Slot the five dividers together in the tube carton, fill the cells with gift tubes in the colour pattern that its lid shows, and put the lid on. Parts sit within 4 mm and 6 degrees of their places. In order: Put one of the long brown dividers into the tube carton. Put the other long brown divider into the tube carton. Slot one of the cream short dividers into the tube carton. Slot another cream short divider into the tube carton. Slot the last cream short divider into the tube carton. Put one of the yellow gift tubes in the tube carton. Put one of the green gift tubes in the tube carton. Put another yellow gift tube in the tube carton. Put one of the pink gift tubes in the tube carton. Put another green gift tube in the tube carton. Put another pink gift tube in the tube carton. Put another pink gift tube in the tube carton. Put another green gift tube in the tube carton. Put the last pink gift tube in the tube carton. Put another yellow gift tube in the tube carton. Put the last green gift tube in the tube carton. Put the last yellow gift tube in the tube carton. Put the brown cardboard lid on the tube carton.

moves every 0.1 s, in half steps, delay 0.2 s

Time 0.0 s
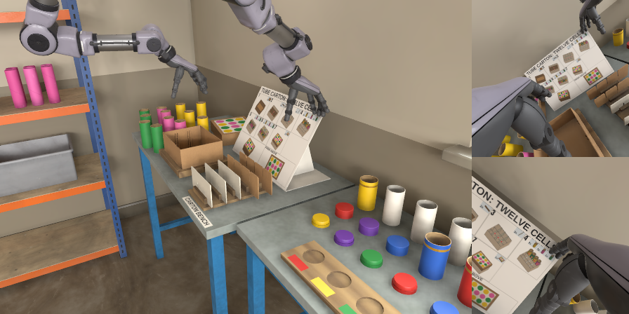C524 R550585525500600500589500545096t515488623i526605624m505606625r484606622l460602603e500490451 L456573562500600500411500455096t515512623i526395624m505394625r484394622l460398603e361516516

hold
B497496500
B490487500
B480475500
B472463500
B466455500
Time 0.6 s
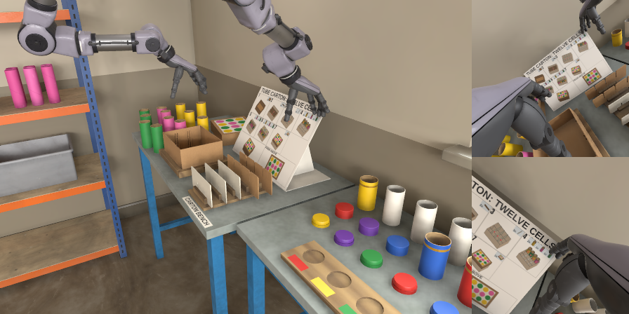C524 R549585522500600500589500545096t515488623i526605624m505606625r484606622l460602603e499490449 L455573559500600500411500455096t515512623i526395624m505394625r484394622l460398603e361516514

B464452500
B465455500
B469460501
B477470500
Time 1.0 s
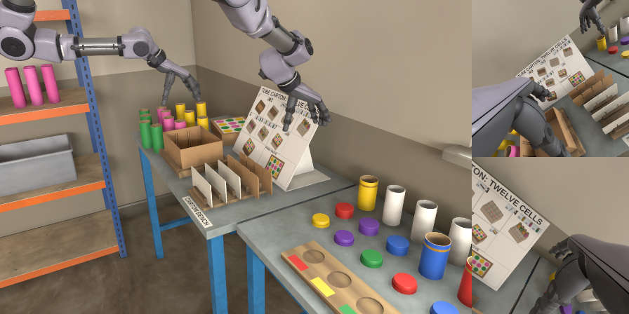C524 R545585499500600500589500545096t515488623i526605624m505606625r484606622l460602603e496490429 L451573536500600500411500455096t515512623i526395624m505394625r484394622l460398603e357516493

B487483500
hold
hold
hold
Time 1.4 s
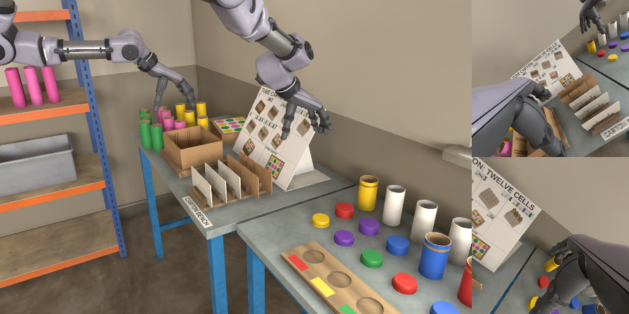C524 R542586485500600500589500545096t515488623i526605624m505606625r484606622l460602603e493490412 L448573522500600500411500455096t515512623i526395624m505394625r484394622l460398603e354516477

hold
hold
hold
hold
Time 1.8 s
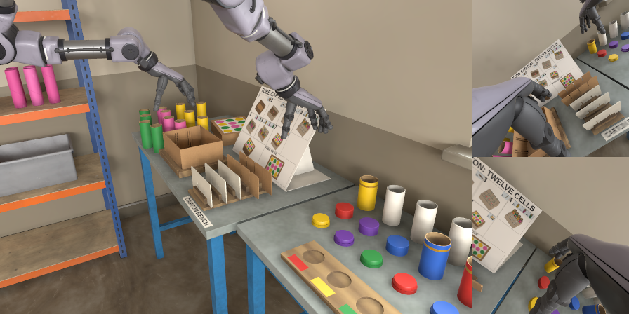C524 R542585486500600500589500545096t515488623i526605624m505606625r484606622l460602603e492490413 L448573523500600500411500455096t515512623i526395624m505394625r484394622l460398603e354516477

R502502499502502501500
R512504495505504497500
R522508488509510497500
R535510481514516494500
R546514472519520491500
R556518460524524488500e488548463
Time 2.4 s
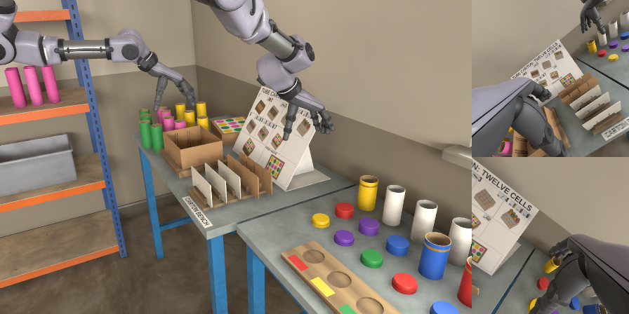C524 R544586485501600503591498542096t515488623i526605624m505606625r484606622l460602603e492491411 L448573523500600500411500455096t515512623i526395624m505394625r484394622l460398603e354516477

R565520448529528486500e481564453
R567522434532528484500
R571518423537528482500
R566512409539526480500
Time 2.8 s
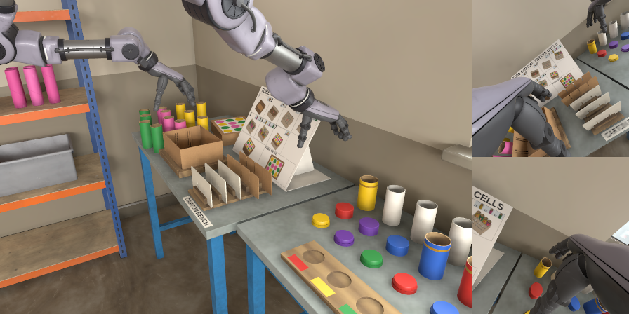C524 R555589478510598518596486526096t515488623i526605624m505606625r484606622l460602603e491499405 L448573523500600500411500455096t515512623i526395624m505394625r484394622l460398603e354516477

R561508393542524479500
R550500379540516476500
R543490362534502470500
R532476349519484464500
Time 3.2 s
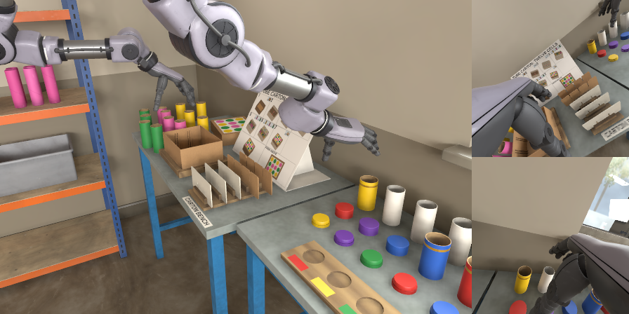C524 R570592461527588540595470502096t515488623i526605624m505606625r484606622l460602603e486512391 L448573523500600500411500455096t515512623i526395624m505394625r484394622l460398603e354516477

R528450348507468456500e457548369
R526412368502458457500e470530374
R519382393504450466500
R505370412503446482500
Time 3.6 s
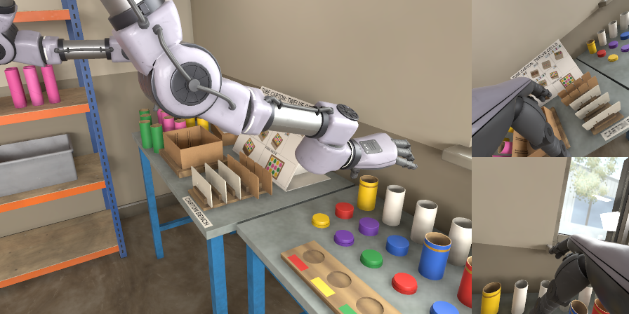C524 R578587433542572556585448503096t515488623i526605624m505606625r484606622l460602603e478524368 L448573523500600500411500455096t515512623i526395624m505394625r484394622l460398603e354516477

R486378421495446496500
R470396426483452508500
R459412426473460515500
R453422419463468520500
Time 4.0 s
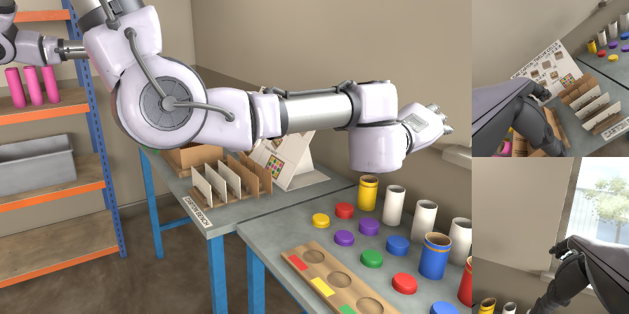C524 R579562414528566569570436532096t515488623i526605624m505606625r484606622l460602603e476525344 L448573523500600500411500455096t515512623i526395624m505394625r484394622l460398603e354516477

R451434417458480523500
R454438416453492524500
R457440419452502521500
R462440422453510517500
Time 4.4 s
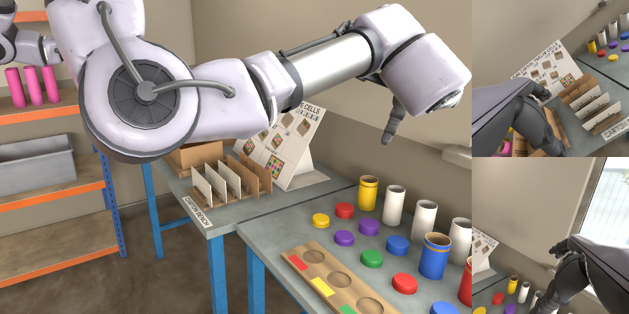C524 R569547397504583555567457560096t515488623i526605624m505606625r484606622l460602603e476520325 L448573523500600500411500455096t515512623i526395624m505394625r484394622l460398603e354516477

R465442427457518512500
R470442433460522507500
R473444442466524502500
R477446450471524500500
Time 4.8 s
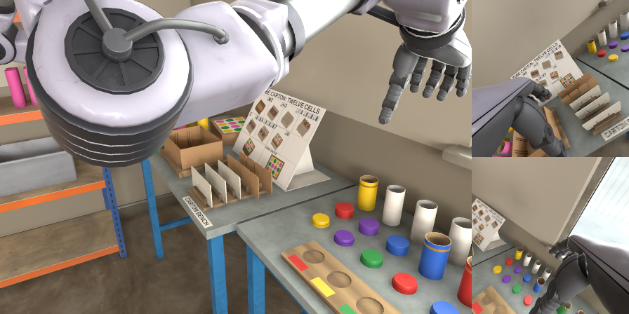C524 R560536380495596526575486565096t515488623i526605624m505606625r484606622l460602603e477512310 L448573523500600500411500455096t515512623i526395624m505394625r484394622l460398603e354516477

R481452459478524498500
R484460468482520497500
R488468478488514497500
R492478485492510498500
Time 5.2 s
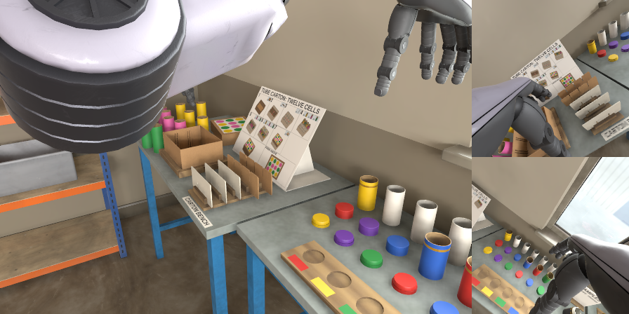C524 R555525369498600506585498552096t515488623i526605624m505606625r484606622l460602603e478505301 L448573523500600500411500455096t515512623i526395624m505394625r484394622l460398603e354516477

R497488491
R499496498498502499500
hold
hold
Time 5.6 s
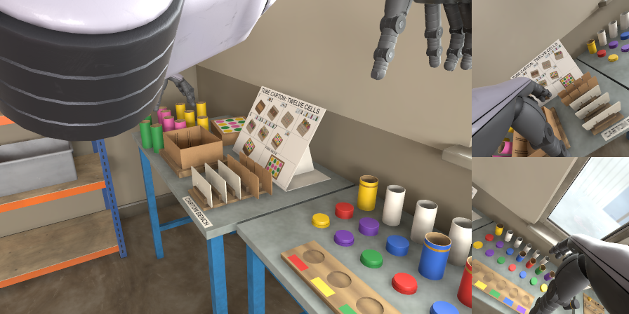C524 R554520365500600500589500545096t515488623i526605624m505606625r484606622l460602603e478502298 L448573523500600500411500455096t515512623i526395624m505394625r484394622l460398603e354516477

hold
L500484500
L500468500
L500460500
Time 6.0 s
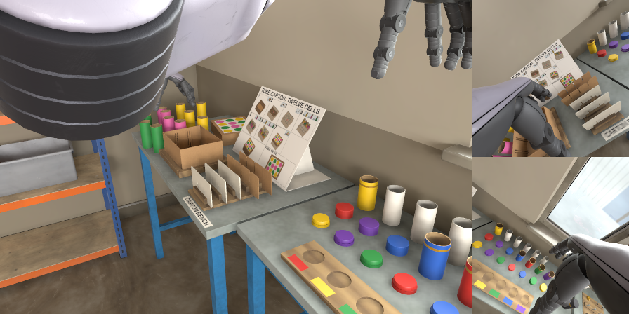C524 R554520365500600500589500545096t515488623i526605624m505606625r484606622l460602603e478502299 L448573523500600500411500455096t515512623i526395624m505394625r484394622l460398603e354516477

L500466500
L500482500
L500492500
hold
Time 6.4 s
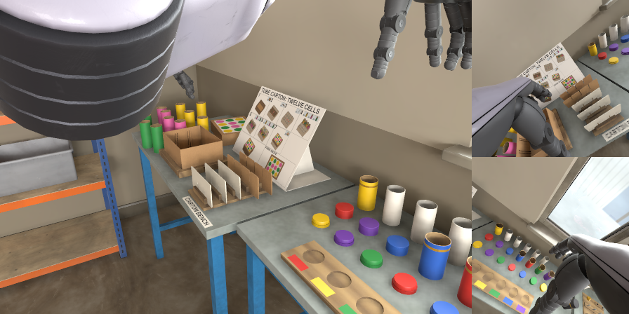C524 R554520365500600500589500545096t515488623i526605624m505606625r484606622l460602603e478502299 L448566523500600500411500455096t515512623i526395624m505394625r484394622l460398603e351514481

hold
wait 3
L501500502
hold
hold
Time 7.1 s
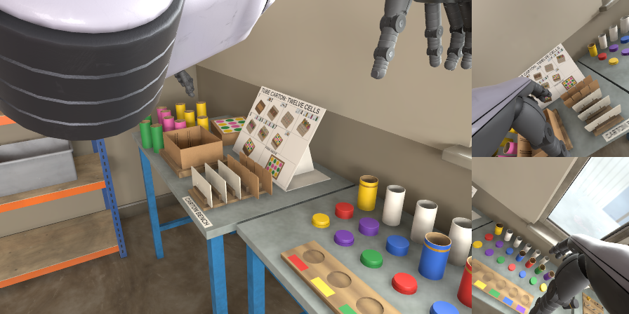C524 R554520365500600500589500545096t515488623i526605624m505606625r484606622l460602603e478502299 L448565523500600500411500455096t515512623i526395624m505394625r484394622l460398603e351513481

hold
L500502500
R500506500 L500506500
R500516500e501516502 L500514500e498514499
R500526500e502528501 L500526500e497526503
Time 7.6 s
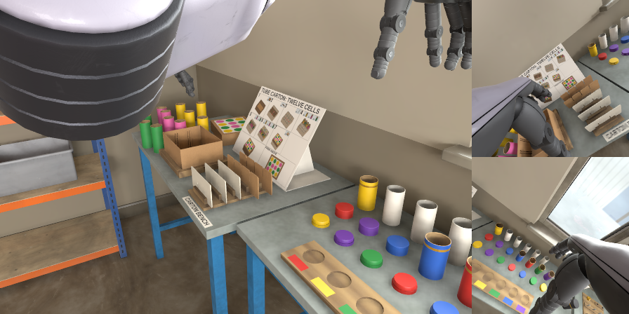C524 R554520365500600500589500545096t515488623i526605624m505606625r484606622l460602603e478502299 L448565523500600500411500455096t515512623i526395624m505394625r484394622l460398603e351513482

R500536500e504538499 L500536500e497538503
R500542500e499544502 L500544500e501542498
R500554500e494552507 L500554500e504548493
R500554500e494552507 L500554500e502548492
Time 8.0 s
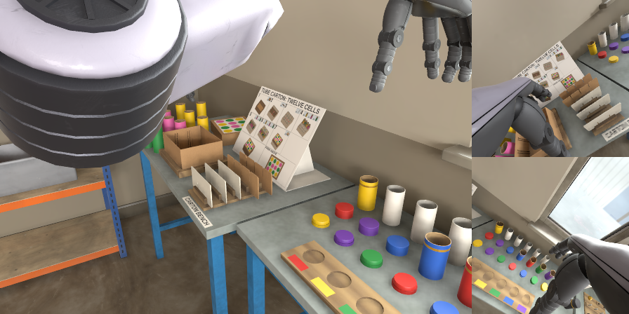C524 R554525365500600500589500545096t515488623i526605624m505606625r484606622l460602603e478508299 L448570523500600500411500455096t515512623i526395624m505394625r484394622l460398603e351518482

R500546500e499546504 L500546500e501544496
R500540500e502540499 L500538500e499540502
R500542500e502542499 L500540500e499542502
R500542500e502544501 L500542500e500544500
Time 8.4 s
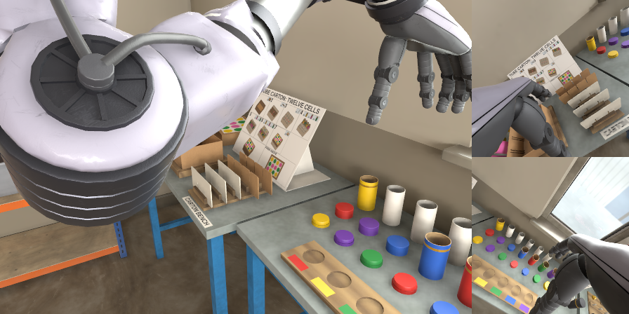C524 R554536365500600500589500545096t515488623i526605624m505606625r484606622l460602603e477518300 L448581523500600500411500455096t515512623i526395624m505394625r484394622l460398603e352527480

R500546500e499546502 L500546500e501546498
R500542500e502544501 L500544500e500544500
R500542500e500542500 L500544500e500544500
R500540500e502542499 L500542500e500542500
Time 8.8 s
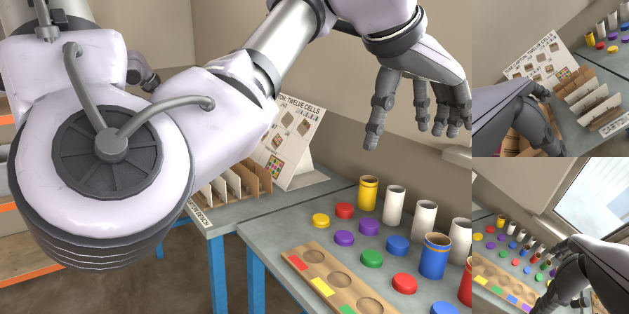C524 R554545365500600500589500545096t515488623i526605624m505606625r484606622l460602603e477527300 L448590523500600500411500455096t515512623i526395624m505394625r484394622l460398603e352536480

R500544500e500544500 L500542500e500544500
R500546500e500544500 L500544500e500544500
R500546500e500544500 L500544500e500544500
R500542500e502544501 L500544500e500544500
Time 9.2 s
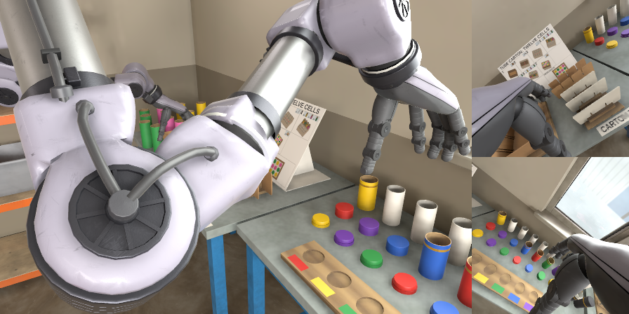C524 R554553365500600500589500545096t515488623i526605624m505606625r484606622l460602603e477536300 L448599523500600500411500455096t515512623i526395624m505394625r484394622l460398603e352545481

R500544500e502544501 L500544500e500544500
R500542500e500542500 L500542500e500544500
R500542500e501540498 L500540500e499542502
R500542500e500542500 L500542500e500542500
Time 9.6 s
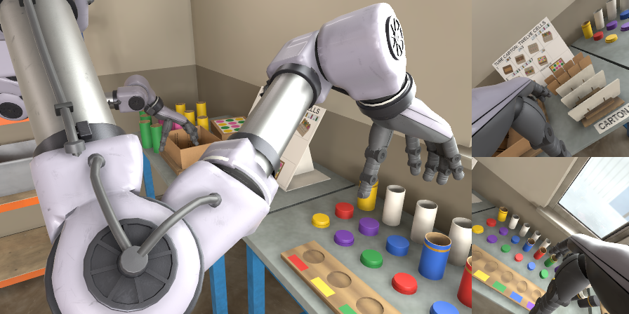C524 R554563365500600500589500545096t515488623i526605624m505606625r484606622l460602603e477545300 L448608523500600500411500455096t515512623i526395624m505394625r484394622l460398603e352554481

R500542500e500544500 L500544500e500544500
R500536500e506538495 L500536500e497540503
R500526500e509528492 L500526500e495532509
L500512500e496516507
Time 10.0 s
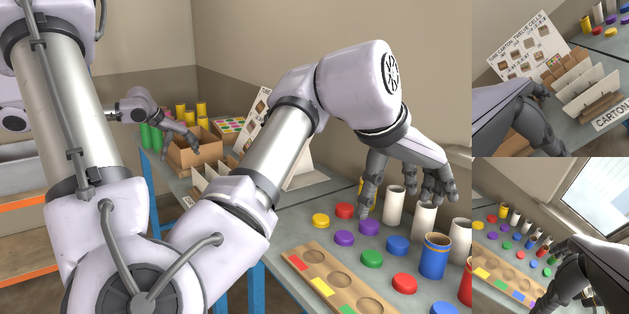C524 R554571365500600500589500545096t515488623i526605624m505606625r484606622l460602603e477553300 L448616523500600500411500455096t515512623i526395624m505394625r484394622l460398603e352563481

hold
hold
R500504500
hold
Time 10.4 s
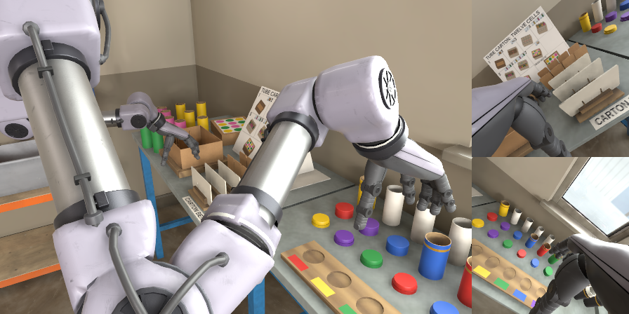C524 R554574365500600500589500545096t515488623i526605624m505606625r484606622l460602603e479557299 L448619523500600500411500455096t515512623i526395624m505394625r484394622l460398603e351567482

hold
hold
Lr501511501l501502501
Lr504542494l505524507
Lr505560471l511553495
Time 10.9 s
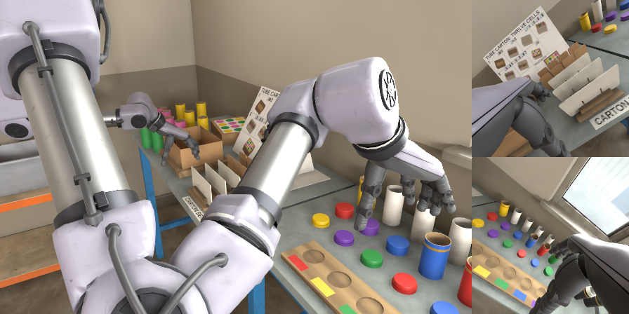C524 R554575365500600500589500545096t515488623i526605624m505606625r484606622l460602603e478557299 L448620523500600500411500455096t515512623i526395624m505394625r484394622l460398603e351567482

Lr503551447l512560467
Lr501524452l507539454
Ll502511466
Ll499499485
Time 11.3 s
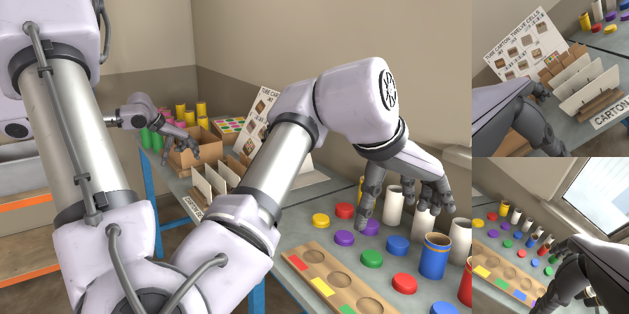C524 R554575365500600500589500545096t515488623i526605624m505606625r484606622l460602603e478557299 L448620523500600500411500455096t515512623i526395624m505394625r489459582l473460586e351567482

Ll500499494
L500490500l500500496
L500472500
L514468502t500496501i500503501m500504500l500500499
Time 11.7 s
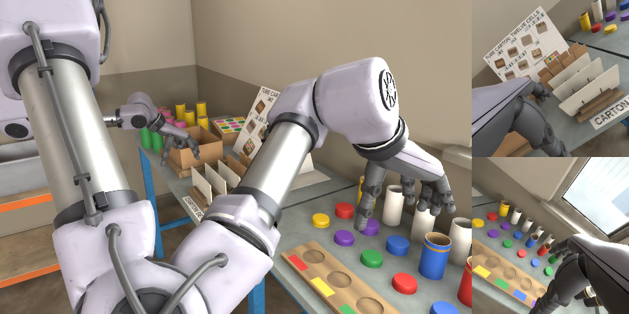C524 R554575365500600500589500545096t515488623i526605624m505606625r484606622l460602603e478557299 L448620523500600500411500455096t515512623i526395624m505394625r489460566l473463561e351567482

L534480506t500493501i499507501m500507500
L564494508t500490501i499510501m500510500
L586498511t500490500i499510500m500511500
L600498515t500490500i499510500m500511500
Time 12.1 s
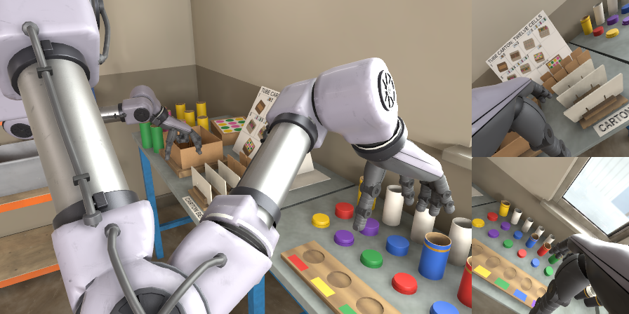C524 R553575365500600500589500545096t515488623i526605624m505606625r484606622l460602603e478557299 L453615524500600500411500455092t515507624i525400626m505399625r489460566l473463560e353568484

L606498515t500490500i499510500m500511500
L608500515t500489500i499510500m500511500
L608500515t500488500i499510500m500511500
L606502516t500488500i499510500m500511500
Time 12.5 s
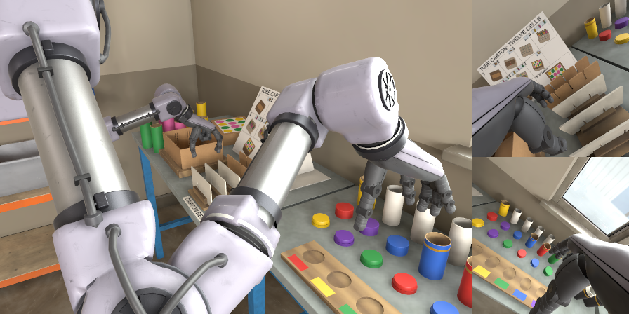C524 R554575365500600500589500545096t515488623i526605624m505606625r484606622l460602603e478557299 L473615527500600500411500455066t515494624i524413626m505413625r489460566l473463560e379580477

L604504516t500490500i499511500m500511500
L602508515t500490500i499511500m500511500
L596514514t500491500i499506500m500505500
L574520511t500496500i499506500m500505500
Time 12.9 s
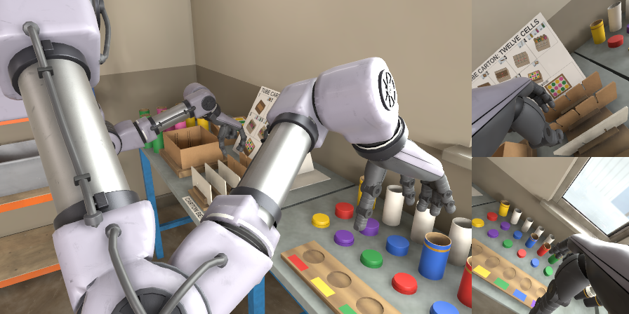C524 R554575365500600500589500545096t515488623i526605624m505606625r484606622l460602603e478557299 L495615530500600499411500455039t515481624i523427626m505427625r489460566l473463560e406582474

L546526507t500497500m500503500
L522522504i500504499m500502499
L506512502t501488497i499507498m500506498r500500498l500500498
Lt500498500i500500499m500501500r500500499l500499500
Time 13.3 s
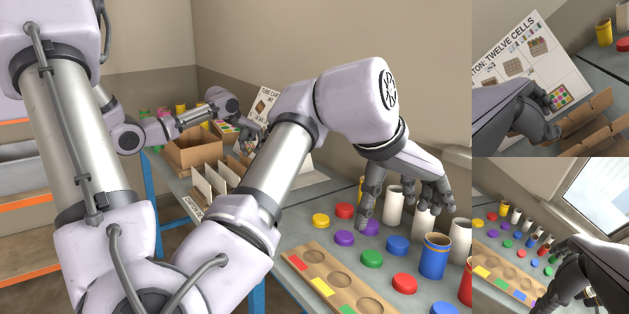C524 R554575365500600500589500545096t515488623i526605624m505606625r484606622l460602603e478557299 L509619532500600500411499455026t515474624i522434626m505433625r489460566l473463560e422579474

Lt500495499i500502500m500502500l500500499
Lt499505501i500496501m500498501r500500501l500500501
L498508499
L499518498
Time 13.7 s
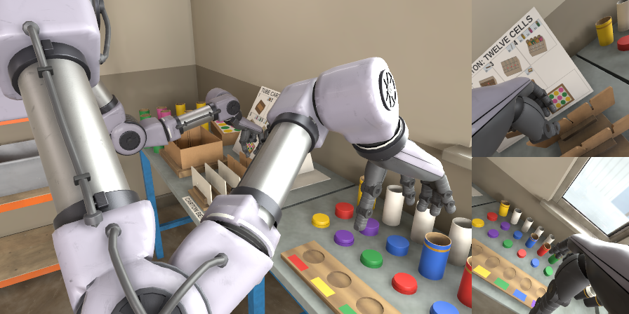C524 R554575365500600500589500545096t515488623i526605624m505606625r484606622l460602603e478557299 L509620532500600500411500455017t515469623i522437625m505436625r489460565l473462559e423579474

L499530498
L500536500
L500534500t500497500i500504500m500503500
L500526500t500493500i500505500m500505500
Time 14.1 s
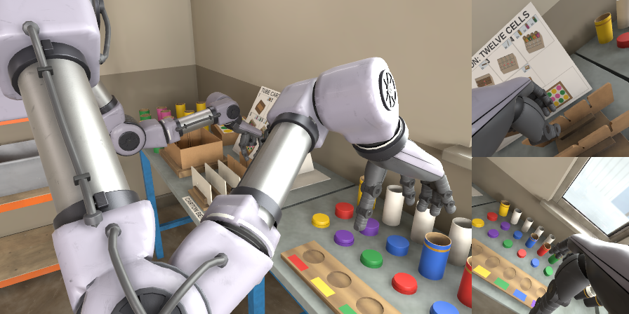C524 R554575365500600500589500545096t515488623i526605624m505606625r484606622l460602603e478557299 L509624532500600500411500455023t515472624i522434625m505435625r489460566l473462560e423579474

L500514500t500491500i500505500
Lt500497500i500505500m500505500
L500500500t500497500i500505500m500505500
Lt500499500i500501500m500501500
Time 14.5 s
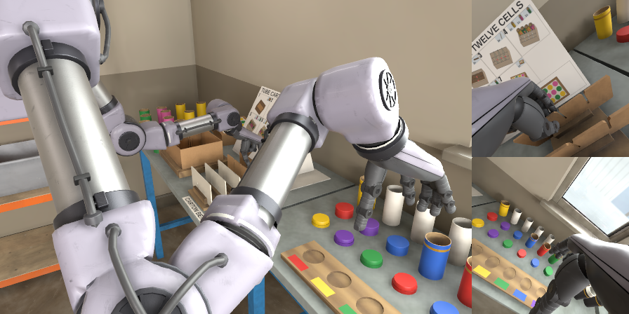C524 R554575365500600500589500545096t515488623i526605624m505606625r484606622l460602603e478557299 L509629532500600500411500455011t515465624i522439625m505439625r489460566l473462560e423579473

Lt501493499i500503499m500502499r500500498l500500499
Lt500499500i500503500m500503500r500500501l500500501
Lt500497500i500505500m500504500r500500501l500500501
Lt500498501m500504501r500500501l500500501
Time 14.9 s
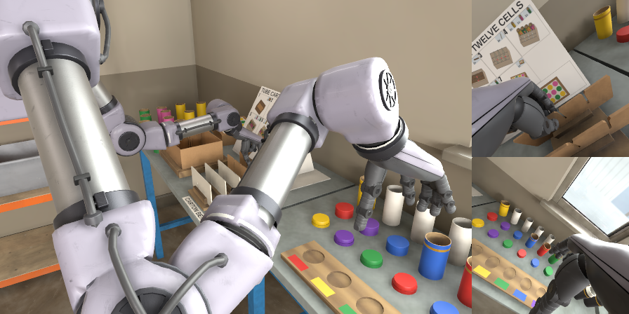C524 R554575365500600500589500545096t515488623i526605624m505606625r484606622l460602603e478557299 L509629532500600500411500455004t515462624i521443625m505443625r489460565l473462559e423579473

Li500505500m500505500
Lt500497499i500502499m500501499r500500499l500500499
Lt501492496i500504498m500503497r500500497l500500497
Lt502486494i500505497m500505496
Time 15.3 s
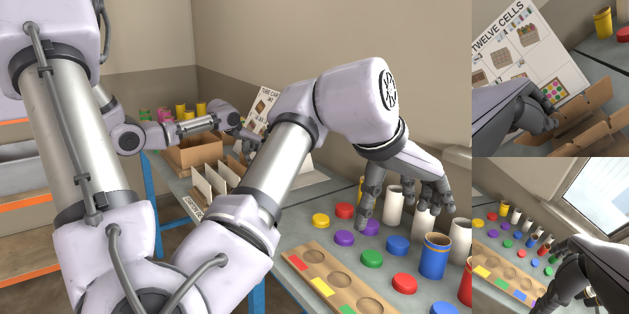C524 R554575365500600500589500545096t515488623i526605624m505606625r484606622l460602603e478557299 L509629532500600500411500455000t515462625i521447626m505447626r489460566l473462560e423579473

Lr500500497l500500497
Li499507498r500500497l500500498
Lt501488496r500500497l500500498
Lr500500497l500500498
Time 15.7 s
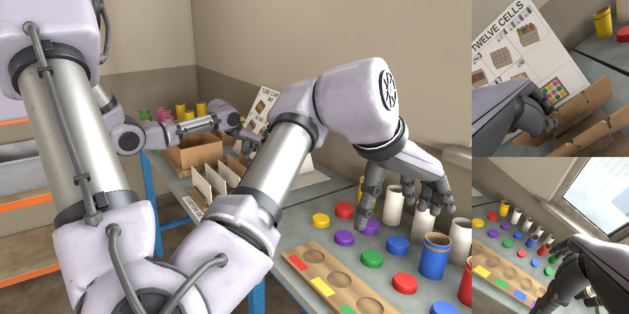C524 R554575365500600500589500545096t515488623i526605624m505606625r484606622l460602603e478557299 L509629532500600500411500455000t515460624i521447625m505447624r489460563l473462557e423579473

Lr500500497l500500498
hold
L500494500r500499497l500499498
L500476500
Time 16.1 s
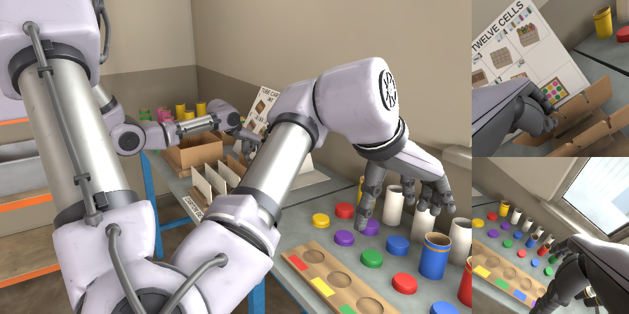C524 R554575365500600500589500545096t515488623i526605624m505606625r484606622l460602603e478557299 L509629532500600500411500455000t515460624i521447626m505447624r489460559l473462554e423579473

L498452501
L491426510m500505498r500499499l500499498
L481414522
L465416542
